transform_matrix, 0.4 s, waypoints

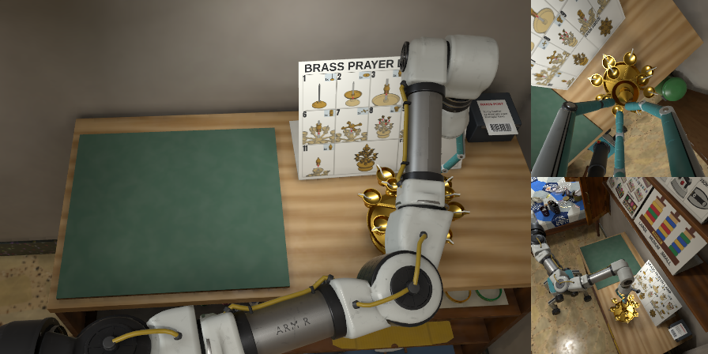R 433 -733 275, 0 0 -100, -97 -25 0, 20, tips 0 -17 200, 8 14 199, -14 8 200. Base. Camera -172 -360 1183, 55 -6 -83, -7 -100 3
matrix: 0.248 -0.969 -0.002 0.433 -0.969 -0.248 0.002 -0.733 -0.003 0.002 -1.000 0.275; gripper: 0.020; thumb: 0.000 -0.017 0.200; index: 0.008 0.014 0.199; middle: -0.014 0.008 0.200
base: 0.000 0.000 0.000

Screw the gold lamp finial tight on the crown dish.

matrix: 0.251 -0.968 0.000 0.435 -0.968 -0.251 0.000 -0.735 0.000 0.000 -1.000 0.300; gripper: 0.036; thumb: 0.000 -0.024 0.200; index: 0.033 0.008 0.200; middle: -0.020 0.012 0.200
